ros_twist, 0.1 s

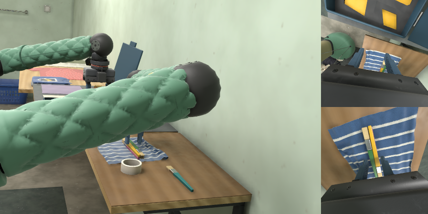R 679 290 39, 0 0 -100, -100 -1 0, 35. L 590 469 141, 0 0 -100, 100 0 0, 59. Camera 215 -846 476, 43 87 -24, 90 -41 11

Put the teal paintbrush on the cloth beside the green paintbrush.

right_twist: {linear: {x: 0.017, y: -0.089, z: 0.047}, angular: {x: 0.00, y: 0.01, z: -0.09}}
right_gripper: {position: 0.038}
left_twist: {linear: {x: 0.000, y: 0.000, z: 0.000}, angular: {x: 0.00, y: 0.00, z: 0.00}}
left_gripper: {position: 0.059}
